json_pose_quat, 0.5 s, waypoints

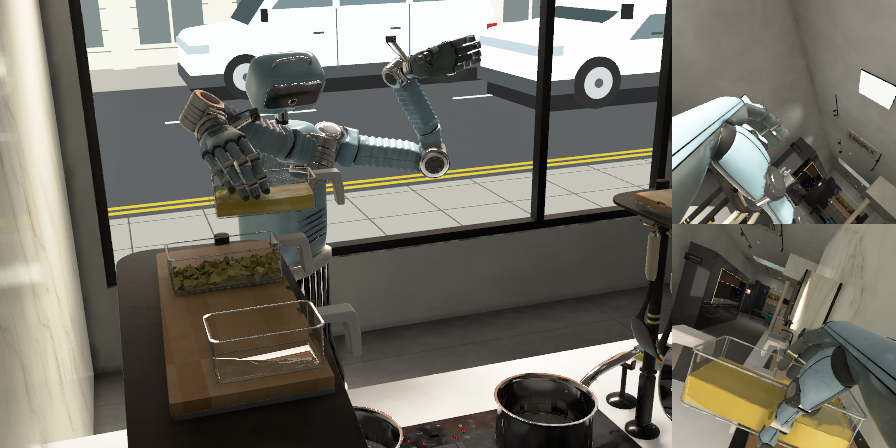R 400 -676 671, 47 -3 -88, 61 -71 35, 81, tips 16 41 128, 24 140 127, 6 138 127, -12 137 122, -28 149 106. L 430 121 815, 28 -96 7, -91 -28 -29, 108, tips 16 -23 126, 25 -155 127, 7 -155 127, -11 -156 122, -28 -156 103. Camera 1171 -1760 1050, -47 82 -32, 87 48 -3
{"right": {"position": [0.400, -0.676, 0.671], "rotation": [0.105, 0.900, 0.363, 0.219], "gripper": 0.081, "thumb": [0.016, 0.041, 0.128], "index": [0.024, 0.140, 0.127], "middle": [0.006, 0.138, 0.127], "ring": [-0.012, 0.137, 0.122], "little": [-0.028, 0.149, 0.106]}, "left": {"position": [0.430, 0.121, 0.815], "rotation": [0.351, 0.478, -0.485, 0.644], "gripper": 0.108, "thumb": [0.016, -0.023, 0.126], "index": [0.025, -0.155, 0.127], "middle": [0.007, -0.155, 0.127], "ring": [-0.011, -0.156, 0.122], "little": [-0.028, -0.156, 0.103]}}

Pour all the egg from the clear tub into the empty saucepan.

{"right": {"position": [0.487, -0.583, 0.659], "rotation": [0.120, 0.925, 0.291, 0.212], "gripper": 0.066, "thumb": [0.016, 0.062, 0.129], "index": [0.024, 0.122, 0.128], "middle": [0.006, 0.129, 0.127], "ring": [-0.011, 0.132, 0.123], "little": [-0.028, 0.147, 0.108]}, "left": {"position": [0.429, 0.121, 0.816], "rotation": [0.351, 0.477, -0.485, 0.643]}}
